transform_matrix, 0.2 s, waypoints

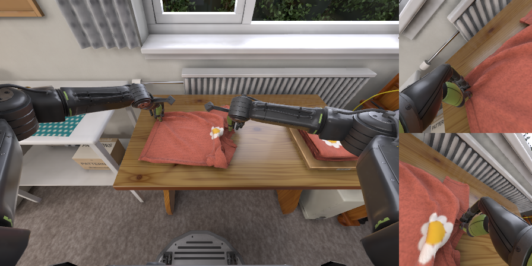R 567 -139 17, 2 -1 -100, 96 -26 2, 0, tips 15 36 125, 22 51 126, 6 52 127, -13 47 121, -27 49 110. L 634 180 16, 2 0 -100, -100 7 -2, 0, tips 16 -32 123, 21 -47 124, 5 -46 125, -12 -47 122, -28 -49 109. Base. Head 0 49. Camera 100 0 512, 66 0 -75, 0 -100 0
right matrix: 0.265 0.964 0.021 0.567 0.964 -0.265 -0.007 -0.139 -0.001 0.022 -1.000 0.017; gripper: 0.000; thumb: 0.015 0.036 0.125; index: 0.022 0.051 0.126; middle: 0.006 0.052 0.127; ring: -0.013 0.047 0.121; little: -0.027 0.049 0.110
left matrix: -0.071 -0.997 0.017 0.634 -0.997 0.071 0.004 0.180 -0.006 -0.016 -1.000 0.016; gripper: 0.000; thumb: 0.016 -0.032 0.123; index: 0.021 -0.047 0.124; middle: 0.005 -0.046 0.125; ring: -0.012 -0.047 0.122; little: -0.028 -0.049 0.109
base: 0.000 0.000 0.000
head: -0.002 0.851

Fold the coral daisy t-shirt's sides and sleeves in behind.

right matrix: 0.240 0.970 0.028 0.571 0.971 -0.240 -0.007 -0.149 0.000 0.029 -1.000 0.021; thumb: 0.021 0.080 0.099; index: 0.018 0.026 0.113; middle: 0.005 0.037 0.118
left matrix: -0.062 -0.998 0.025 0.634 -0.998 0.062 0.004 0.180 -0.006 -0.025 -1.000 0.019; thumb: 0.021 -0.072 0.103; index: 0.018 -0.024 0.112; middle: 0.005 -0.035 0.119
